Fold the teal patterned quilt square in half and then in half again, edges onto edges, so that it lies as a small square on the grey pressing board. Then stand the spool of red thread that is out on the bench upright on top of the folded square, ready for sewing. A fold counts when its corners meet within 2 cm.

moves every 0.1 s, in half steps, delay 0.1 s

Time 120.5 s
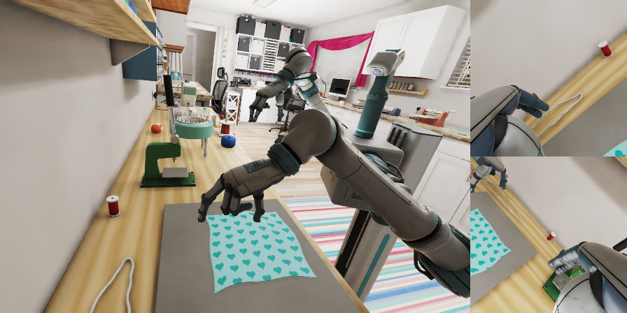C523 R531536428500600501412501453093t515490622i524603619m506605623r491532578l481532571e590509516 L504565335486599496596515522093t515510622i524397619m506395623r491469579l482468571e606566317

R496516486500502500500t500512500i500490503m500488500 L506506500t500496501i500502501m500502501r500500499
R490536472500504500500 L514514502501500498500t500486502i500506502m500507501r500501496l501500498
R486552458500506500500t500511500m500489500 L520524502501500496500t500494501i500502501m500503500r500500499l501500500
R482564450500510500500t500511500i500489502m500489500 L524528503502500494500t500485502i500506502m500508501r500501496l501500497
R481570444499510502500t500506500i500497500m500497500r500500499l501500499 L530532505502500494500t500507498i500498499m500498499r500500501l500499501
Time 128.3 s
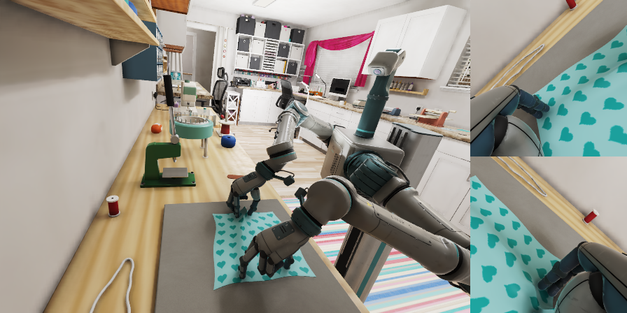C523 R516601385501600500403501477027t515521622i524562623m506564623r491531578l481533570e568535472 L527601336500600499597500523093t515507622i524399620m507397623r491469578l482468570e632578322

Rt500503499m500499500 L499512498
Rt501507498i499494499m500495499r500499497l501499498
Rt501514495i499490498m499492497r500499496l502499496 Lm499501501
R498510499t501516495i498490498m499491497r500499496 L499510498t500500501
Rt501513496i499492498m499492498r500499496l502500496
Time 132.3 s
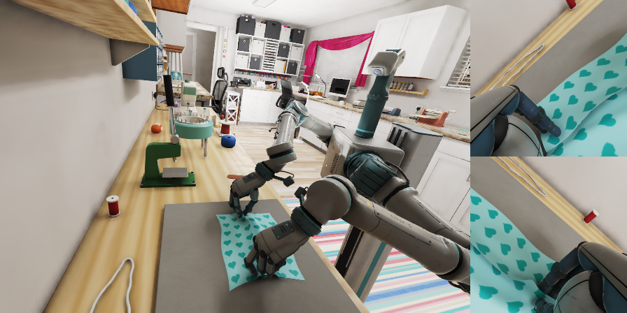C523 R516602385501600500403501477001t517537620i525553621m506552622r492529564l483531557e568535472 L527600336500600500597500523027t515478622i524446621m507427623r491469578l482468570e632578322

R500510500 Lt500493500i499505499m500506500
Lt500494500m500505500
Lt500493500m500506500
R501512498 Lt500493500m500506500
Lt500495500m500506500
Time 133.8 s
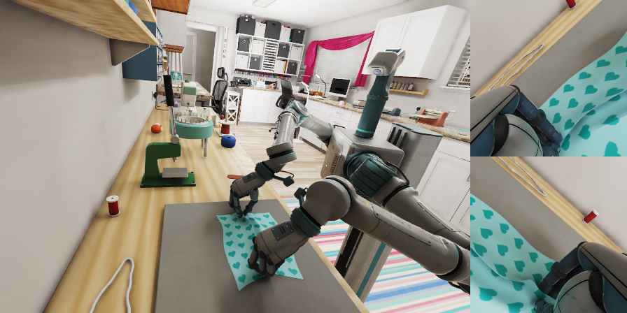C523 R516602385501600500403501477001t517537620i525554621m506552622r492529564l483531557e568535472 L527601336501600500597500523000t514460619i523454618m506443620r492471570l484470561e632578322

Lt503488495m500503499r500501496l500500498
Lr500501496l501499498
R500508500 L499504498r500500496
R501496498 L499492498l500499499
R501482498500502500500 L499476498r500500497
R501468498 L501466498r500500497
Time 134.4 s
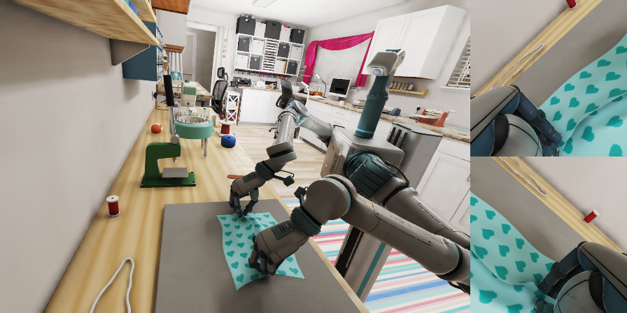C523 R516601385501600501403501477001t517537620i525553620m506553622r492529564l483531557e568535472 L527600336501600500597499523000t514459619i523454618m506446619r492472566l483469557e632578322

R501462498499500502500 L502464501499500502500i498506497
R501464498 L500466500r500499498
R501474498 L498474499t501500503i501498501m500497504r499497514l499499514
Li501496501r499497514
L500498500t501499502i500496501m500499503
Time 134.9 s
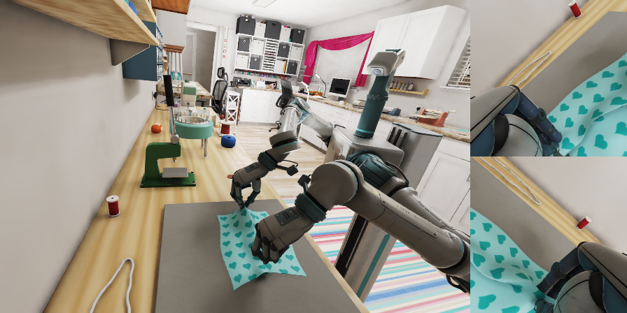C523 R516593384500600500403500477001t517537620i525553620m506553622r492529564l483531557e569531472 L527591336500600500597500523000t514459622i524451620m506444622r492470575l482469567e629576321

Lt501497501m500503501
R500500500 L500500500t501497500m500505500
Lt501497499i500501500m500501499
Lt502490496i499504499m500504498r500501497l501500499
Lt501495498i499502499m500501499r500501496l502501496
Lr500501497l502500497
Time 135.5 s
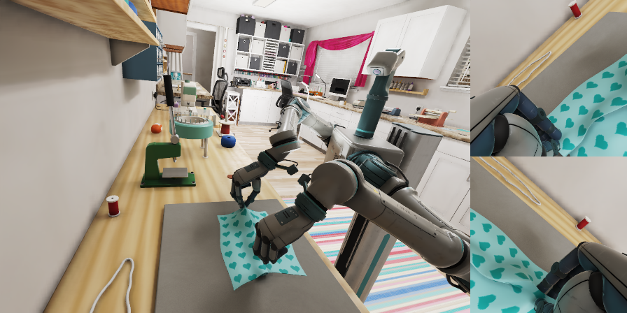C523 R516592384500600500403500477001t517537620i525553620m506553622r492529564l483531557e569531472 L527591336500600500597500523000t514456622i524449620m507446622r491469578l482468569e629576320

L499504502t501501500i500497501m500497500l501500499
L496506505t501512501i501487503m500488501r500500501l500499502
L496508507t501522500i501479503m500485500r500499502
L498508508t500521500i500479502m500483500l500499502
L498510506l500499502
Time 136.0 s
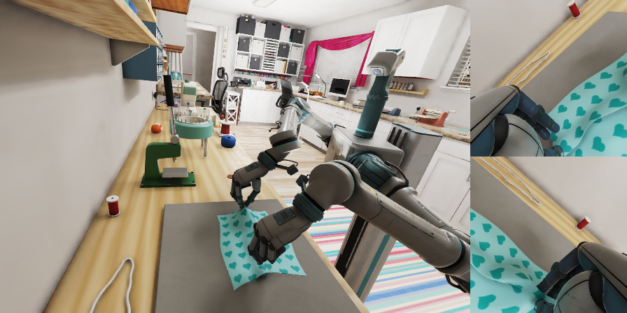C523 R516593384500600500403500477001t517537620i525553620m506553622r492529564l483531557e569531472 L526593337500600500597500523029t515474622i524430624m507431623r491469578l482468569e629576320

L498510506i499495499l500500502
L498512506
L499512504t500501500
L499510504
L499510502
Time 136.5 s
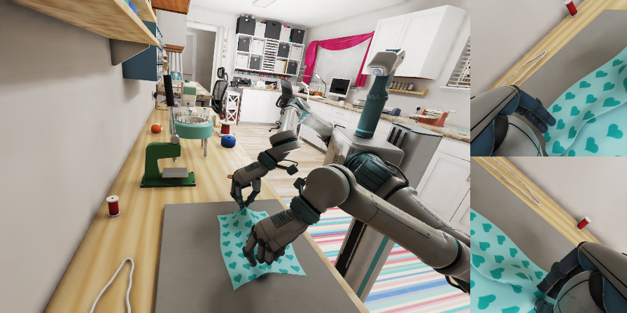C523 R516593384500600500403500477001t517537620i525553620m506553622r492529564l483531557e569531472 L526595339500600500597500523040t515480622i523425623m507425623r491468578l482468570e629576320

L499512502
L499512502
L499512502
L500512500
hold
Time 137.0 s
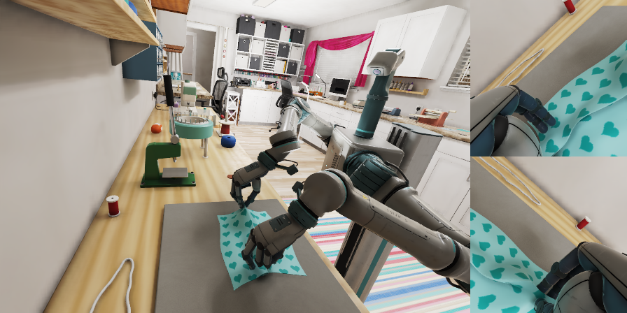C523 R516593384500600500403500477001t517537620i525553620m506553622r492529564l483531557e569531472 L526599339500600500597500523040t515480622i523425623m507425623r491468578l482468570e630576321

hold
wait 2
L498502499
L500504500
L500506500
L500508500
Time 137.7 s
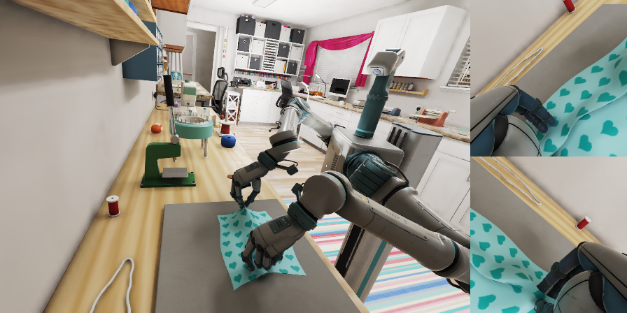C523 R516593384500600500403500477001t517537620i525553620m506553622r492529564l483531557e569531472 L525600339500600500597500523040t515480622i523425623m507425623r491468578l482468570e630576321

L500508500
L500508500
L500508500m500499500
hold
hold
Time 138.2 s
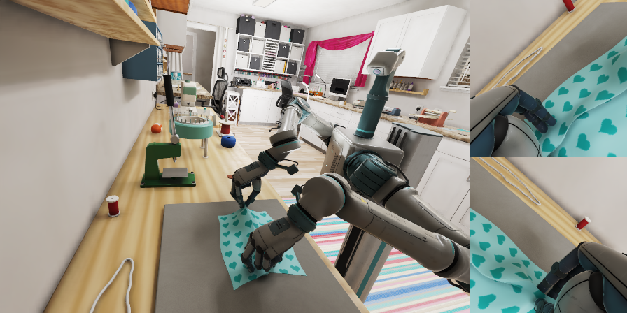C523 R516592385500600500403500477001t517537620i525553620m506553622r492529564l483531557e569531472 L525601339500600499597500523040t514480622i523425623m507425622r491468578l482468570e631577321

Lt501501500
Lt501512500i500490500m499488500
Lt501521500i500484500m499479500
Lt501523499m499477500
Lt501519498m499482499
Lt501512498
Lt500499501i500504501m500501501
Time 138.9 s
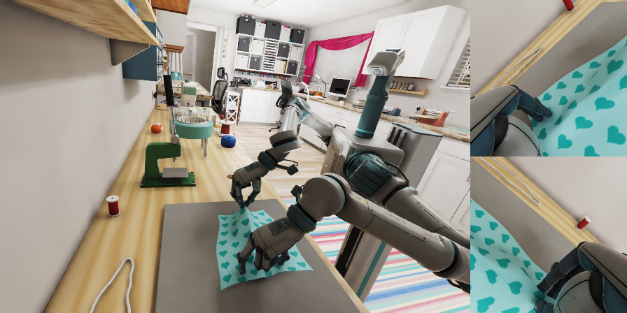C523 R516592384500600500403500477001t517537620i525553620m506553622r492529564l483531557e569531472 L525601339500600500597500523084t516504620i523408622m506401622r491468578l482468570e631577321

L500506500t500485502i500508501m501511501r500501496l501500498
Lt500477501i500511501m501516500l501501496
L500508500t501478500i500510501m500514500r500501496l502501496
Li500507501m500509500r500501496l502501496
Lt500493500i500504500r500501496l501500496
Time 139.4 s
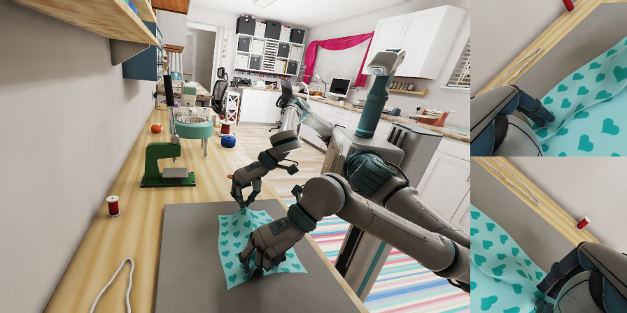C523 R516592385500600500403500477001t517537620i525553620m506553622r492529564l483531557e569531472 L525601339500600500597500523052t516484622i523418624m506416622r492469575l483469565e631577321

Lt500501500i500502499m500501500r500501496l501501496
Lt500504500i500502499r500501496l501501496
Lm500501500r500501496l500500498
Lr500500496l500499500
Li500503500m500502501r500500498l500499502
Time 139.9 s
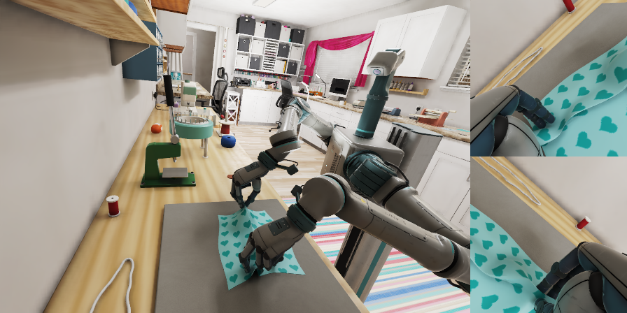C523 R516592385500600500403500477001t517537620i525553620m506553622r492529564l483531557e569531472 L525601339499600500597501523050t516483621i523420623m506418622r492471570l484470560e631577321

Lm500502500r500499501l500499504
Lt500504501i500501500m500501501
Lt499511502i501492500m500493501r500499503l500499504
Lt499521502i501480498m500482501r499499503l499499505
Lt500524500i500477496m500478500r499499503l499499505
Lt501522498i500483496m500480499r499499503l499499504
Lt501516497m500486498r500500502
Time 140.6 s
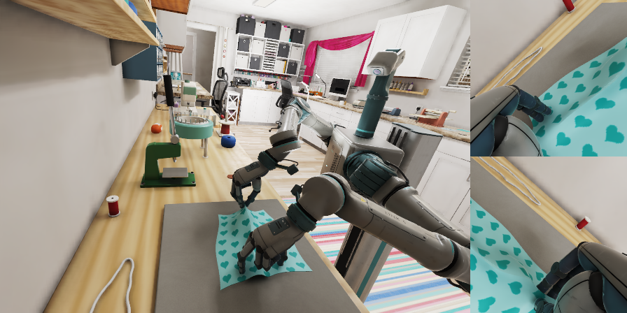C523 R516592385500600500403500477001t517537620i525553620m506553622r492529564l483531557e569531472 L525601339500600499597500523093t515506623i524399620m506399623r491469575l482468567e631577321

Lt501510497m500490498r500500502l500499502
Lm500492499
Lt500503499r500500501
Lt500497501m500498500l501500501
L501504498t500495502m500501500
Lt500495502m500503501
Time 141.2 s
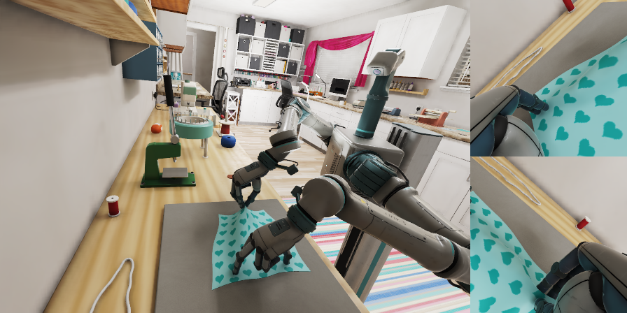C523 R516592384500600500403500477001t517537620i525553620m506553622r492529564l483531557e569531472 L525601339499600499597501523093t515515620i524396619m506388622r491469578l482467569e631577321

Lt500495501m500504501l500500501
Lt500496501m500505501
Lt500496501m500507502l500500501
Lm500507502
L500506500t499497501m499507502
Lm499507502
Lt500489500i500508502m500514500
Lt500487500i500511503m500515500
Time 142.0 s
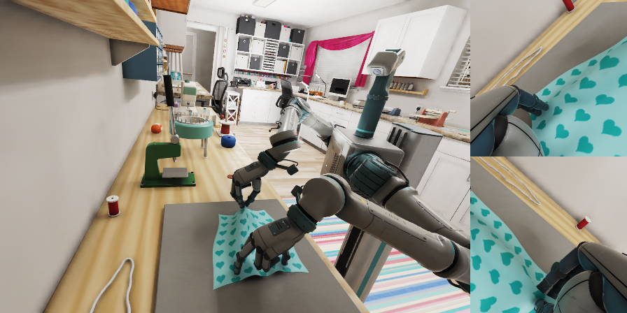C523 R516592385500600500403500477001t517537620i525553620m506553622r492529564l483531557e569531472 L525601339499600499597501523093t515510622i524397619m506393623r491469578l482468570e631577321

hold
Lt500488500i500508502m500512500
Lt501495500i500506501m500506500
Lt501495500i500505501m500506501
L500506500t501496500m500505500
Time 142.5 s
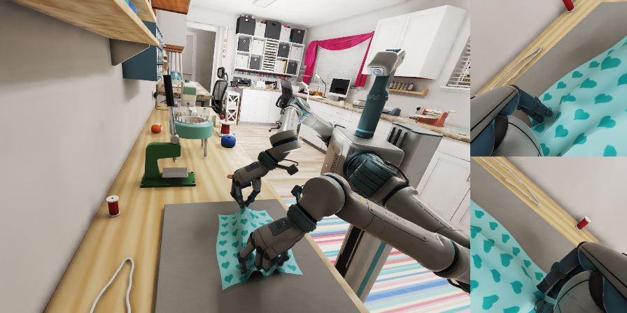C523 R516592385500600500403500477001t517537620i525553620m506553622r492529564l483531557e569531472 L525601339500600499597500523074t514498622i524410623m506408622r491469578l482468570e631577321

hold
Lt500496500m500504500
Lt501495500i500502500
Lt501488500i499506500m500506500r500501496l501501497
Lt501481499i499510501m500510500l502501496
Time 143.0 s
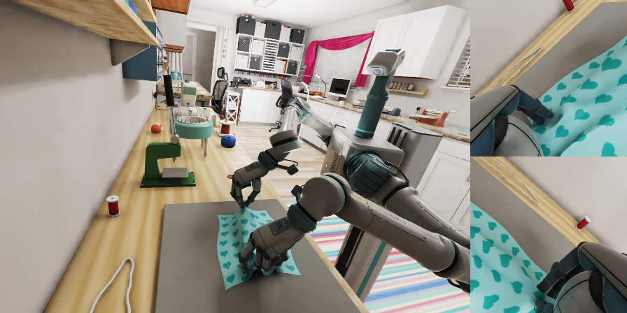C523 R516592385500600500403500477001t517537620i525553620m506553622r492529564l483531557e569531472 L526601339500600499597500523068t515494622i524412623m506411622r491469578l482468570e631577321

Li499510501m500510500r500501496
Lt501492500i500506500m500506500r500501496l502500496
Lt500502500i500502499m500501500r500501496l501500496
Lt500506500r500501496
Li500501499r500501496l501501496
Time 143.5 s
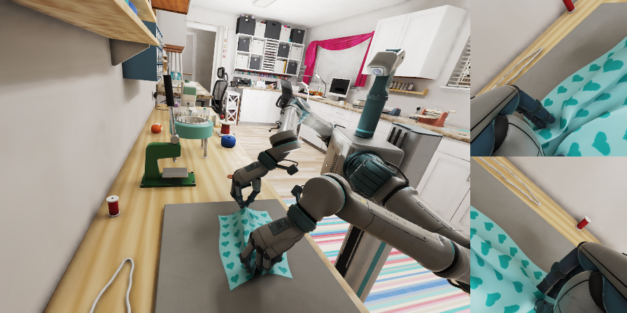C523 R516592384500600500403500477001t517537620i525553620m506553622r492529564l483531557e569531472 L525601339499600500597501523043t516478621i523420623m506420622r491470573l483469564e631577321

Lt500503501i500503500m500502501r500501496l500500499
Lt500502501r500500497l500500501
Lt500502501r500499500l500499504
Lm500502500r500499502l500499505
Lt500501500r500499503
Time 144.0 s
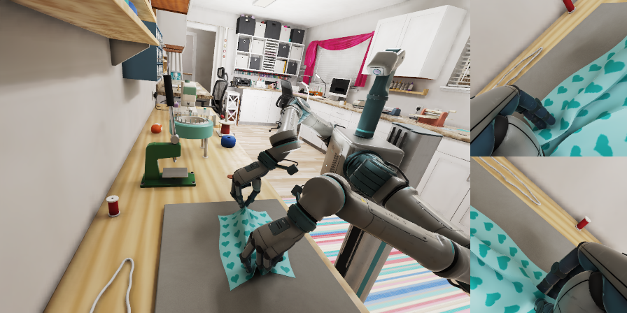C523 R516592385500600500403500477001t517537620i525553620m506553622r492529564l483531557e569531472 L525601339499600499597501523045t515482622i523423623m506420623r492470571l483469563e631577321

hold
Lt500506501i501496500m500497501r500500502l500500502
Lt500517502i501484499m500486502r500500503l500500502
Lt500523501i501476497m500476501r500499503l500500502
Lt500525499i500479496m500475499r500499503l500499502
Lt501521498m500479498l500499504
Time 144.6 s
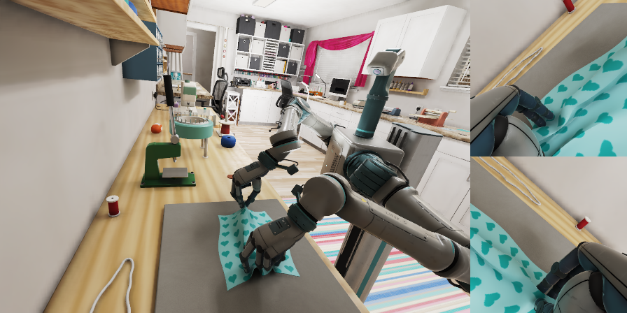C523 R516592385500600500403500477001t517537620i525553620m506553622r492529564l483531557e569531472 L526600339500600499597501523069t515494623i524409622m506411624r492470576l482469566e631577321

Lt501515497m500486497
Lm500491498
hold
Lt500498500m500499500
Lt500495502m500501501
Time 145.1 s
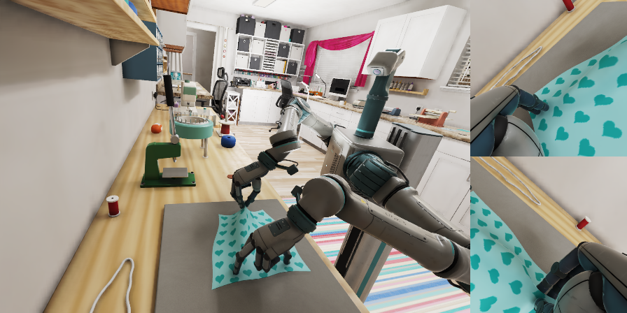C523 R516592384500600500403500477001t517537620i525553620m506553622r492529564l483531557e569531472 L526601339500600499597500523093t515517620i524397619m506388621r492469578l482468570e631577321

Lt499494502m500503501
Lt499495502m500504502
Lt500495501m500506501
Lt500495501m500506502
Lt500495501m500507502
Lt500495501m500507502
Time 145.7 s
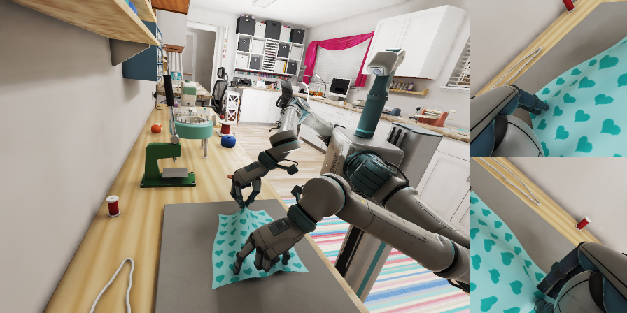C523 R516592384500600500403500477001t517537620i525553620m506553622r492529564l483531557e569531472 L525601339500600499597500523093t515510622i524397619m506391622r492469578l482468570e631577321

Lt500496500m500507501
L497494497m500507501
L496480493502500499500m500506501
L495478494t500501500m500502500
L499488498t500503500m500498500
hold
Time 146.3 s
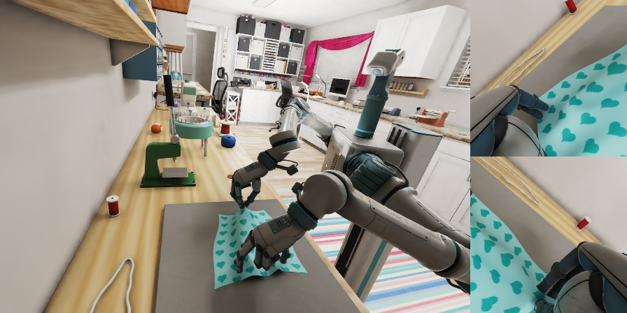C523 R516593384500600500403500477001t517537620i525553620m506553622r492529564l483531557e569531472 L525598338500600501597500523093t515507622i524397619m506398623r492469578l482468570e629576321

Lm500497500
Lt500496500i500503501m500502499
Lt500488500i500511503m500511499
Lt500488500
Lt500489500i500510502m500512500
Lt500488500i500509501m500513500
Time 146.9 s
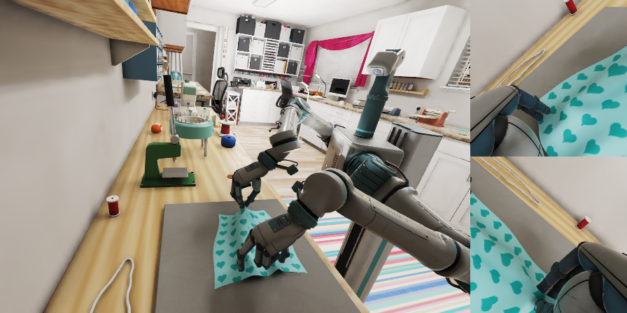C523 R516593384500600500403500477001t517537620i525553620m506553622r492529564l483531557e569531472 L525597338500600501597500523078t515499622i524407622m506406622r492469578l482468570e629576321

Lt500489500i500510501m500513500
Lt500492500i500508500m500505500
Li500502500
Lt500501500i500503500m500502500r500500499
Lt500504500m500502500
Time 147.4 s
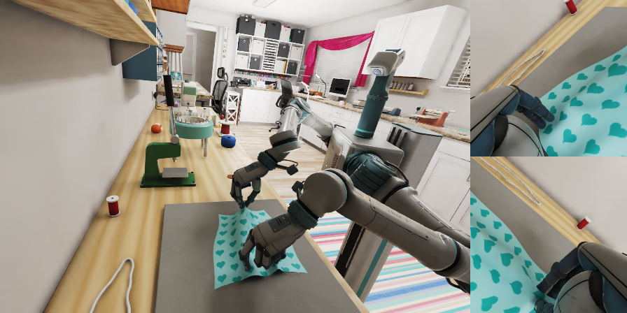C523 R516593384500600500403500477001t517537620i525553620m506553622r492529564l483531557e569531472 L525597338500600501597500523055t515487622i524417623m506417623r492469578l482468570e629576321

Lt500499500i500503500m500503500
Lt500496499i500503500m500502500
Lt500498500i500501500m500501500
Lt500496500i500502500m500502500
Lt500499500i500499500m500499500
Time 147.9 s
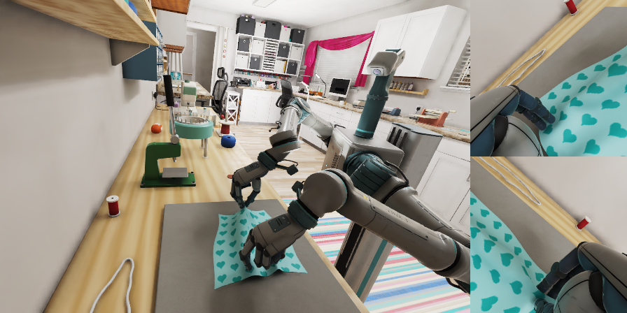C523 R516593384500600500403500477001t517537620i525553620m506553622r492529564l483531557e569531472 L525597338500600501597500523049t515485622i524421623m506421623r492469578l482468570e629576321

Lt500499500m500499500
Lm500499500
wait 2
L500502500t500496500i500505500m500505500
hold
L500502500i500505500m500505500
L498504501498500499500i500505500m500505500
Li500504500m500504500
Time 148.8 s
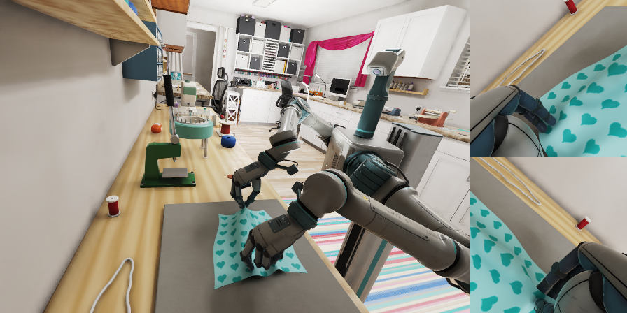C523 R516593384500600500403500477001t517537620i525553620m506553622r492529564l483531557e569531472 L525598338500600500597500523040t516481622i524426623m506426623r492469578l482468570e629576320

L500502500t499503500i500503500m500503500
Lt500496499i500503500m500503500
Lt500495500i500501500m500501500
hold
Lt500496500i500503500m500503500
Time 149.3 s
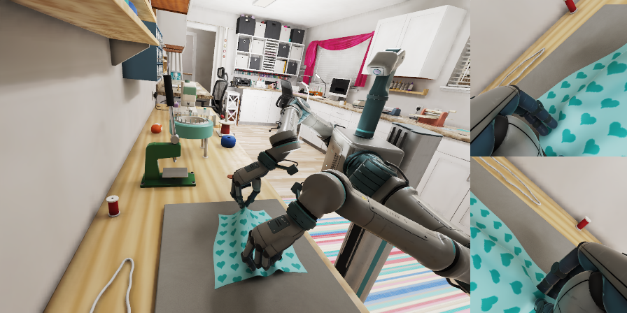C523 R516593384500600500403500477001t517537620i525553620m506553622r492529564l483531557e569531472 L525598338500600500597500523033t516477622i524430623m506429623r492469578l482468570e629576320

Lt499499500i500499500m500499500
L500504500i500499500m500499500
L500508500
L499508502
L500508500
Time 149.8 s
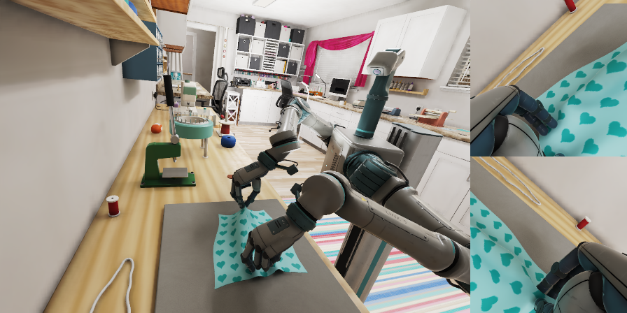C523 R516593384500600500403500477001t517537620i525553620m506553622r492529564l483531557e569531472 L525599338500600500597500523032t515476622i524429623m506429623r492469578l482468570e630576321

L500508500
L500508500
L500508500
L500510500
L500510500t501500500
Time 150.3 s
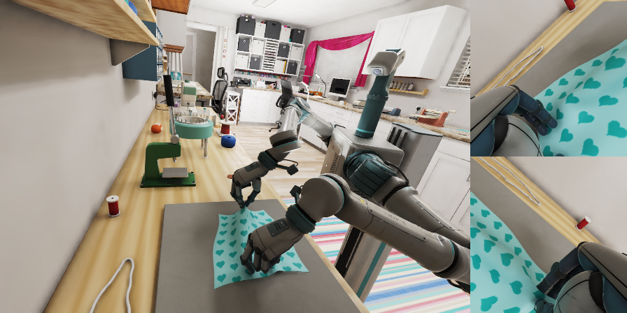C523 R516592385500600500403500477001t517537620i525553620m506553622r492529564l483531557e569531472 L525601338500600499597500523032t515476622i524429623m506429622r492469578l482468570e630576321

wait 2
Lt501496500i500505500m500504500
hold
Li500505500
L500508500t500496501i500506500m500504501
Li500506500
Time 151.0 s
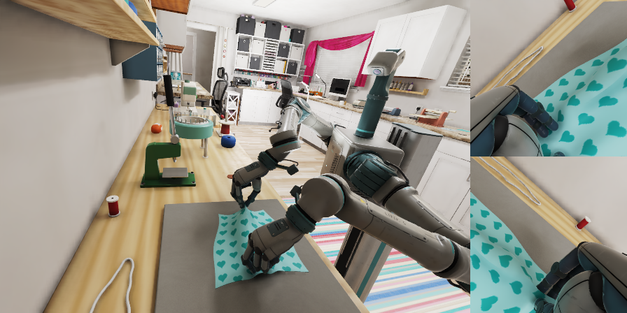C523 R516592385500600500403500477001t517537620i525553620m506553622r492529564l483531557e569531472 L525601338500600500597500523026t515474622i524433623m506433622r492469578l482468570e630576321

Lt500496500i500506499m500504500
Lt500494500i500505499m500505500
Lt501493499i500504499m500505500
Li500501500m500504500
Lt501494500m500505500
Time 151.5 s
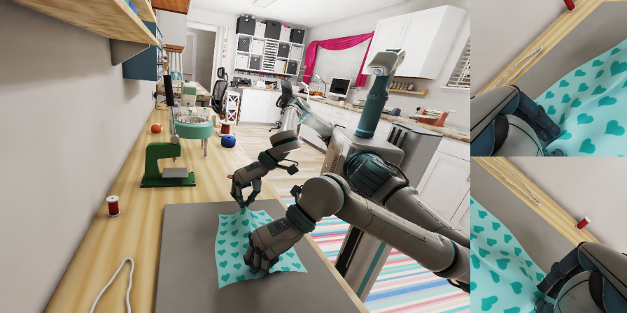C523 R516592385500600500403500477001t517537620i525553620m506553622r492529564l483531557e569531472 L525601338500600500597500523013t515469622i524442622m506439623r492469578l482468570e630576321

Lm500504500
Lt500496500i500504499m500504500
Lt500495500i500505499m500504500
Lt500495500m500504500
Lt500495500i500504499m500504500
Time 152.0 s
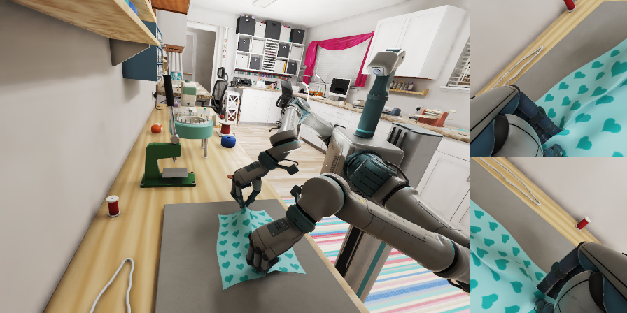C523 R516592385500600500403500477001t517537620i525553620m506553622r492529564l483531557e569531472 L525601338500600500597500523003t515463622i524445621m506446623r492469578l482468570e630576321

Lt501500500i500505499m500504500
L499508498m500505500
Li500504499m500505500
Lt501494498i499502499m500502499
L500508500t501487496i498504498m500504497r500501497l500500498
Lt502481493i497507497m499506495r500501496l501501496
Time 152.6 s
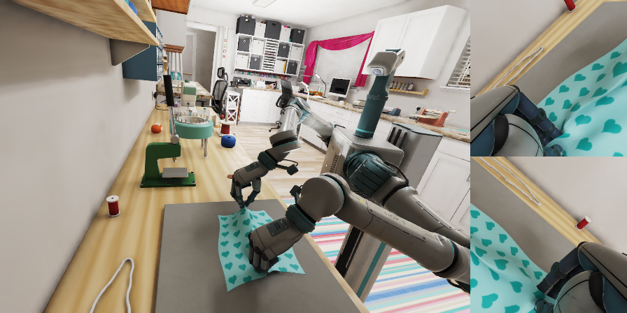C523 R516592385500600500403500477001t517537620i525553620m506553622r492529564l483531557e569531472 L524600338500600499597500523000t515465623i524449620m506450623r492469578l482468570e630576321

Lt502481493m499507496r500501496
Lr500501496l502501496
Lr500501496l501500496
L498508499r500501496l501500496
Lr500501496l501501496
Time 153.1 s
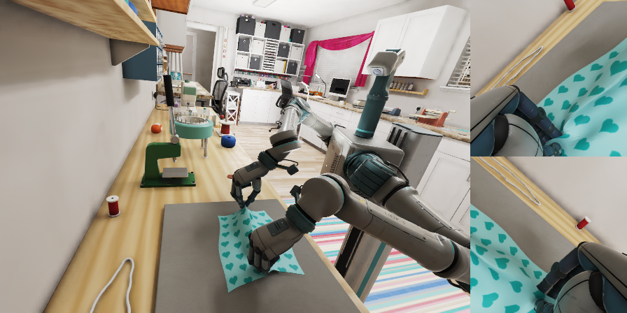C523 R516592385500600500403500477001t517537620i525553620m506553622r492529564l483531557e569531472 L525601338500600499597500523000t514462622i524449620m506449623r492470571l484469562e630576321

Lr500501496l501500496
Lr500501496l500500497
Lr500501496l500500498
L500504500r500500496l500500498
L500496500r500500496
L500488500
L500482500r500500497
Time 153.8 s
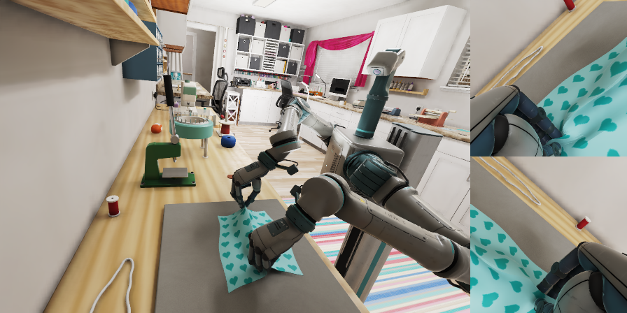C523 R516593384500600500403500477001t517537620i525553620m506553622r492529564l483531557e569532472 L525600338501600500597500523000t515461622i524449620m506449623r492472565l483469557e630576321

L502480501
L502480501
L500480500
L500480500
L500480500
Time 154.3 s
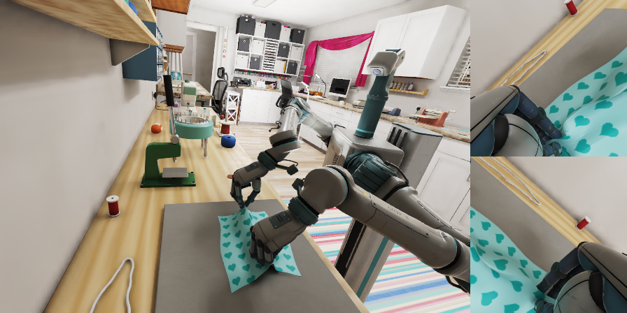C523 R516593384500600500403500477001t517537620i525553620m506553622r492529564l483531557e569531472 L525595339500600500597500523000t515461622i524449620m506449623r492472564l483469556e628575320

L501480502
L499484502
L500494500
hold
hold
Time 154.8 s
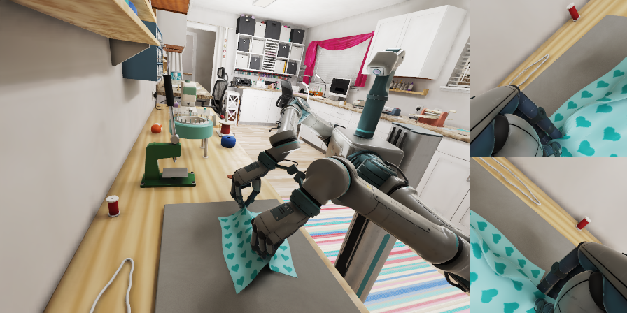C523 R516593384500600500403500477001t517537620i525553620m506553622r492529564l483531557e569531472 L525591339500600500597500523000t515461622i524449620m506449623r492472564l483469556e627574320

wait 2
L501492496502500501500
L505484491
L505482489
L505486489
L503498490
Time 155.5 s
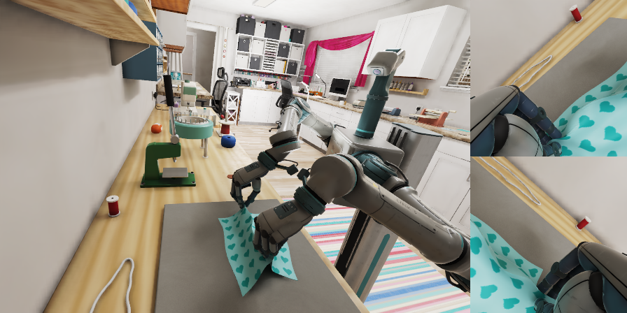C523 R516593384500600500403500477001t517537620i525553620m506553622r492529564l483531557e569531472 L526588337500600501597500523000t515461622i524449620m506449623r492472564l483469556e628574320

L502512494
L501520496
L501520498
L500514500
hold
